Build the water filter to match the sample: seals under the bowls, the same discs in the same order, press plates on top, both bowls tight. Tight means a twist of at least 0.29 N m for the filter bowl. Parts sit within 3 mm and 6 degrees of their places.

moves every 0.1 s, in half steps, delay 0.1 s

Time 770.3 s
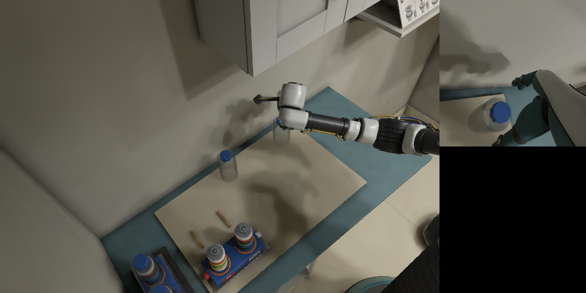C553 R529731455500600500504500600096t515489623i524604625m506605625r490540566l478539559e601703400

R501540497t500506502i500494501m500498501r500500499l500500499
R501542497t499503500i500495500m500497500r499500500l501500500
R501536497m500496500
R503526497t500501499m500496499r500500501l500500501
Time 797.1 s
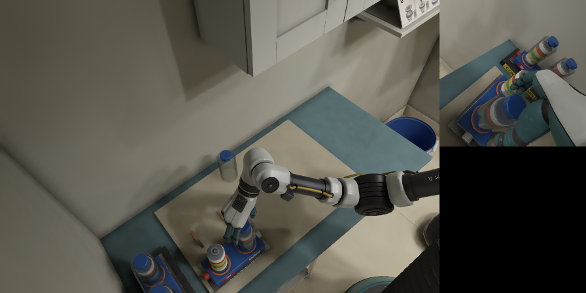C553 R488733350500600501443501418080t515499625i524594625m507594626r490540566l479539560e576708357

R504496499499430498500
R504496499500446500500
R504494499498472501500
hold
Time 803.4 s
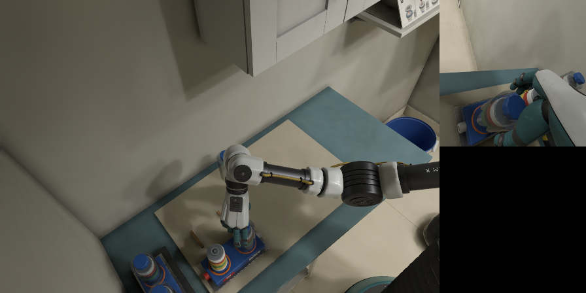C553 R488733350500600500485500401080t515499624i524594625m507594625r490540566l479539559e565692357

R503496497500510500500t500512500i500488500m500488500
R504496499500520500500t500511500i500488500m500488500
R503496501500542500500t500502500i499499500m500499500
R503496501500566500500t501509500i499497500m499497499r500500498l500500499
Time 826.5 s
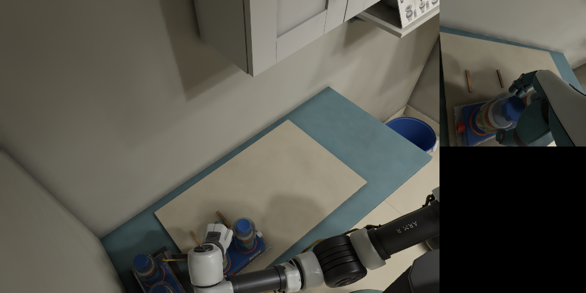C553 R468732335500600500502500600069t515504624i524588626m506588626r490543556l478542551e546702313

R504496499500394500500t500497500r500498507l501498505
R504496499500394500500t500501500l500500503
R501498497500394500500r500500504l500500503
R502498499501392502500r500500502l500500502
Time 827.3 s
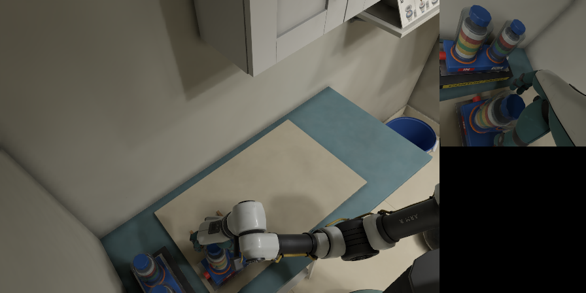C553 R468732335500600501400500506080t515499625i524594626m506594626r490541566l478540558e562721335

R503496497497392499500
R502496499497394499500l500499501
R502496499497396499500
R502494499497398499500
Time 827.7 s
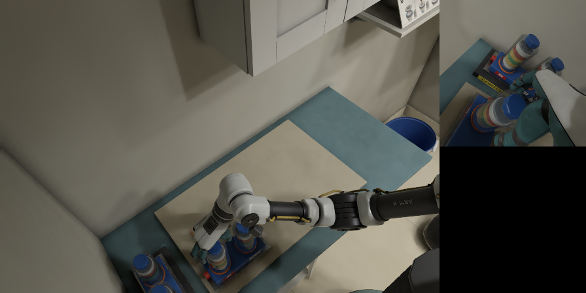C553 R468732335500600501424501434080t515499625i524594626m506594626r490541566l479540559e558714350

R502494499497400499500
R501494497498416501500
R503494497500434500500
R504496499500448500500
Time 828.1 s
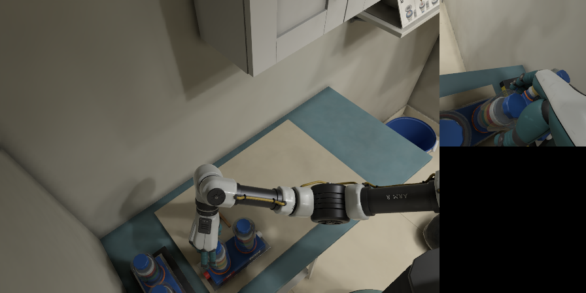C553 R468732335500600500484500401080t515499625i524594626m506594626r490541566l479539560e545699347

R504496499500450500500
R504494499500460500500
R505494496500478500500
hold
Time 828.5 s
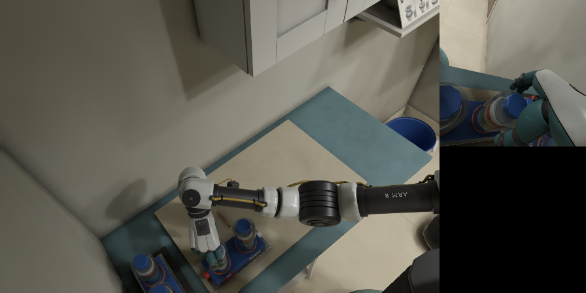C553 R468732335500600500519500402080t515499625i524594626m506595626r490541566l479539560e536685341

hold
hold
hold
hold
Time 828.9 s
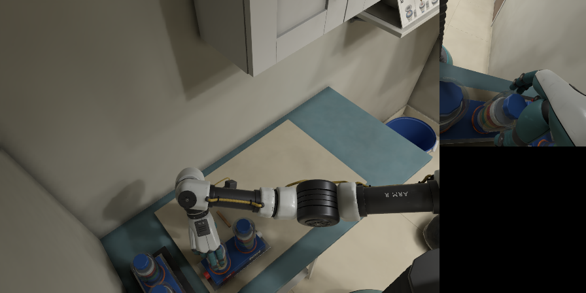C553 R468732335500600500522500403080t515499625i524594626m506595626r490541566l479539560e535683340

R505496496
hold
hold
R506496498
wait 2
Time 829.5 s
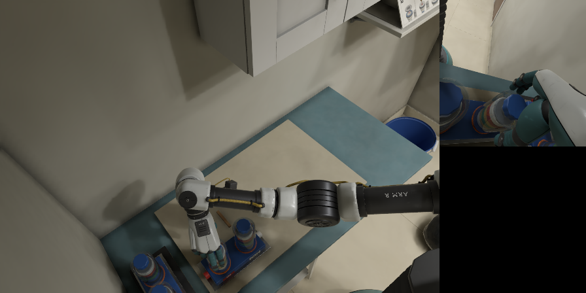C553 R468732335500600500522500402080t515499625i524594626m506595626r490541566l479539560e535684340

Rt500510500i500491500m500490500
R506496498500504500500t500511500i500490500m500488500
R506496498500510500500t500511500i500490500m500488500
R504496499503518501500t500510500i500490500m500497500
R504496501503536501500t501504500i499500500m500498499l500500499
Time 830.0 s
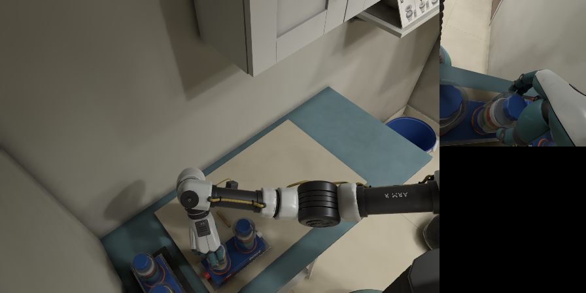C553 R468732335500600500519500402063t514508625i524586626m506586626r490541566l479539560e536686341

R504496501500554500500t502510500i499497500m500494499r500500497l501500498
R504496501498564501500t502516498i498494499m500490498l501500497
R504496501500578500500t502515499i499492500r500500497
R504496499500594500500t501516498i499490499m500488498r500500497l501500497
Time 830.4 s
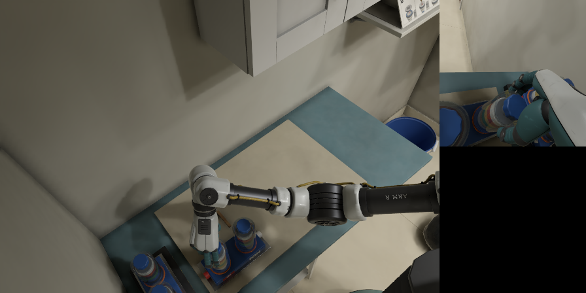C553 R468732335500600500485500401061t515510625i524586626m506586625r490541564l479539558e545699348

R504496499501604502500t501515499r500500497
R504496499501608502500r500500497l500501498
R502496499501610502500r500500497l500500498
R502496499500608500500
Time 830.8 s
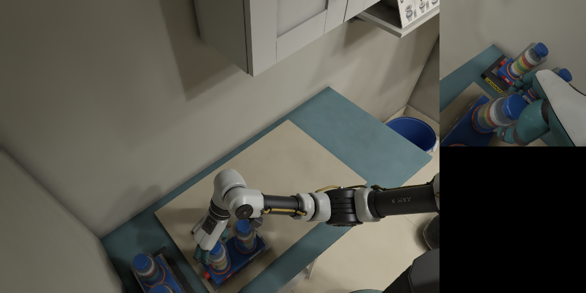C553 R468732335500600500424500435060t515511625i524586625m507586625r490540561l479539555e558714350

R503496501500608500500r500501497l500501498
R503496501503606501500
R504496501503608501500
R504496501502606499500
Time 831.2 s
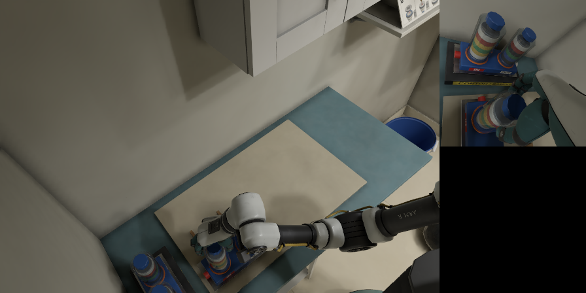C553 R468732335500600499400500508060t517510625i525585625m507585625r490541557l479540552e563721335

R504496501502606499500t499516498r499501499l500501499
R504496501504608499500
R504496501504606499500
R504496501502606499500
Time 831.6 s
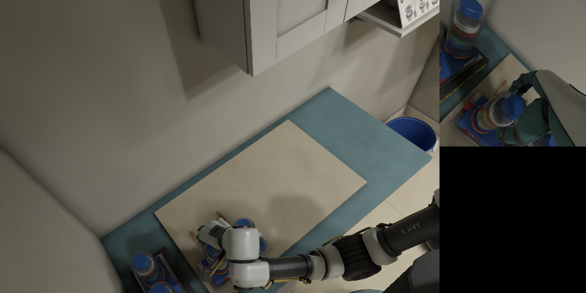C553 R468732334500600499434501575060t517509625i525585625m507585625r490542556l478541551e558717319

R504496501503602501500t497517498i499492500m499491499r500501499
R504496501502598499500
R504494501502578499500
R507494502500542500500
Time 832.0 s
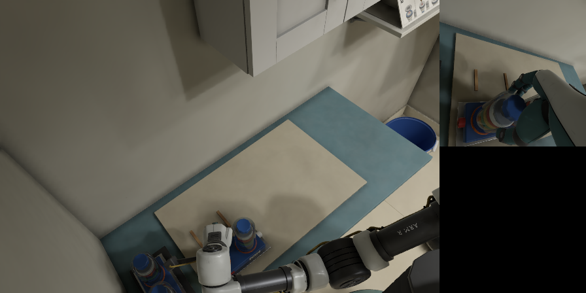C553 R468732334500600500502500600060t516509624i525584625m507584625r490543556l478541551e546702312

hold
R507494502500502500500
hold
hold
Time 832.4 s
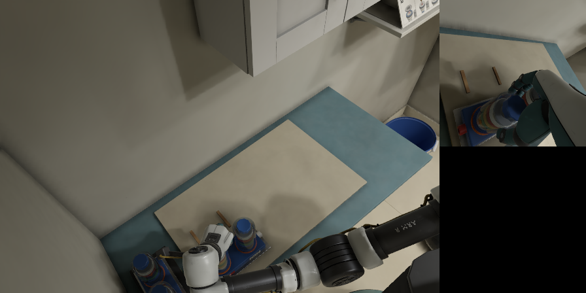C553 R468732335500600500521500598060t515508624i525583625m507584625r490543556l478541551e543697312

R504496499500500500500
hold
hold
Rt500519499i499494500
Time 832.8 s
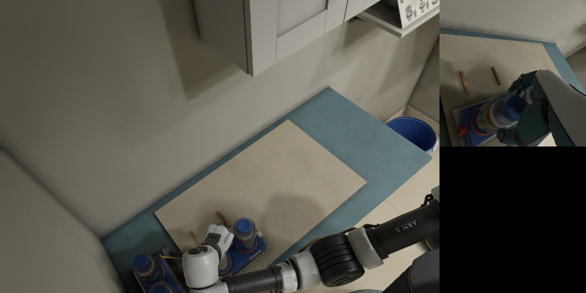C553 R468732335500600501521499598060t515508624i525584625m507584625r490543556l478541551e543697312

hold
Rt500509500i499497500m500496500
R504496501500498500500t500499500i500499500m500499500
R504496501499492498500t500497500i500502500m500502500
R504496501499486498500t500496500i500504500m500504500
R504496499498464501500t499491500i500511500m500510500r500499502l500499502
R501498497498430501500i499509500r500497503l501497503
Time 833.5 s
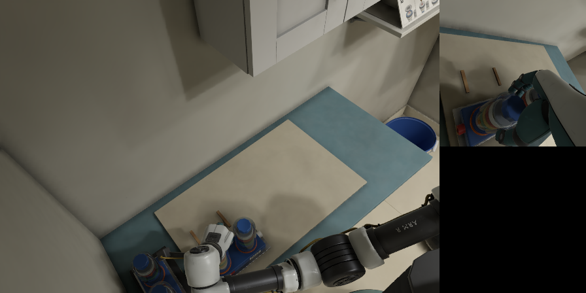C553 R468732335500600501517499599066t515505624i525586626m507586626r490543556l478541551e543698312

R504498499500406500500t500496500r500498506l500498505
R504496499500396500500r500499504l500499503
R503496501500396500500l500500502
R502496499501394502500r500500502l501500502
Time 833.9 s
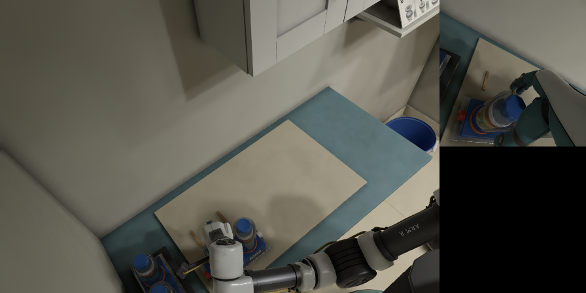C553 R468732335501600500457501590081t515498625i524595626m507595626r490540561l478539555e554713315

R502498499501394502500t500501500r500500502
R501498497500394500500r500500502
R502496499500394500500r500500502l500500502
R502496499500394500500r500500502
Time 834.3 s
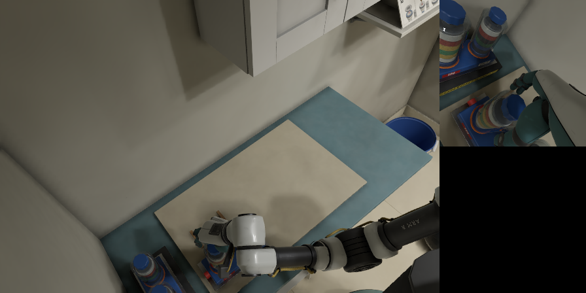C553 R468732335500600501406500535080t515499625i524595626m507595626r490540563l479539557e562721327

R501496497498394501500r500500502
R503496497497394499500
R504496499497394499500
R502496499497392499500
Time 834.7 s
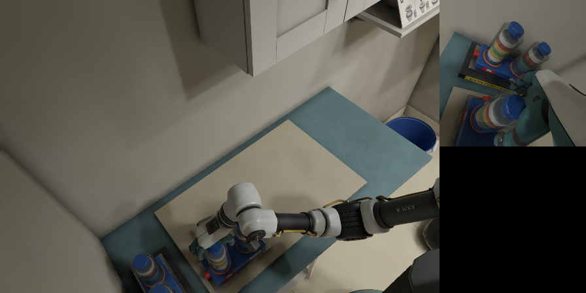C553 R468732335500600501409500460080t515500625i524595626m507595626r490540566l478539559e561718346

R502494499497396499500
R502494499497396499500
R501494497497406499500
R501494496497424499500
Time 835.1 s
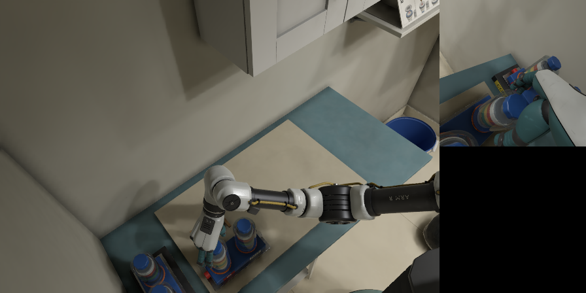C553 R468732335500600501463501407080t515500625i524595626m507595626r490540566l478539559e550705350

R503494497500440500500
R504496499500448500500
R506494498500454500500
R506494498500472500500
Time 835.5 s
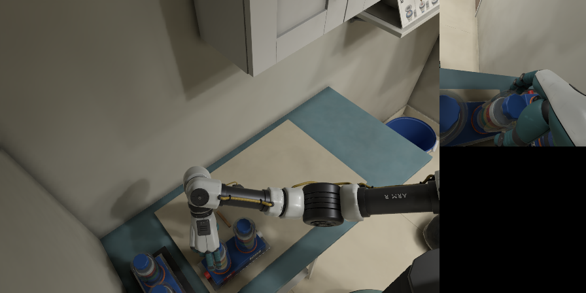C553 R468732335500600500510500400080t515500625i524595626m507595626r490540566l478539559e539690343

hold
R504496501503500501500
hold
hold
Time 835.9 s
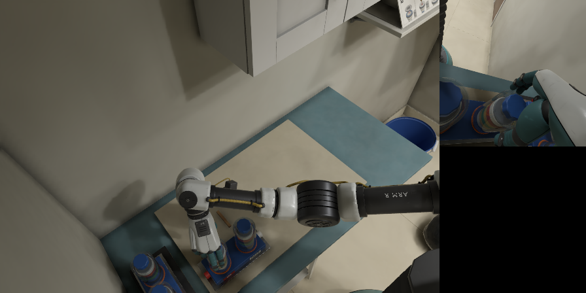C553 R468732335500600500522500402080t515500625i524595626m507595626r490540566l478539559e536684341

R505496496500502500500t500502500i500499500m500498500
R503496497500504500500t500511500i500489500m500489500
R504496499500510500500t500511500
R504496499500518500500t500510500i500490500m500488500
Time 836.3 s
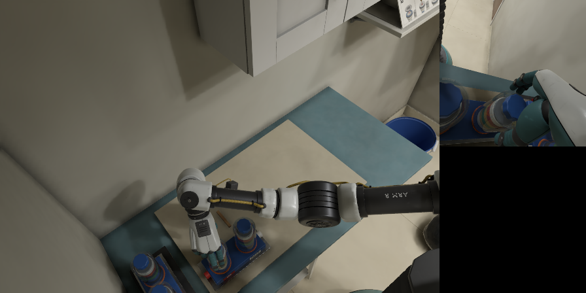C553 R468732335500600500521500402074t515503625i524592626m507591626r490540566l478539559e536685341

R504496499500536500500i500501500m500499500
R504496501501554502500t501505500i499499500m499497499
R506496500501564502500t501512500i499495500m499494499r500500497l501501498
R504498499500578500500t501516499i499491500m499490498
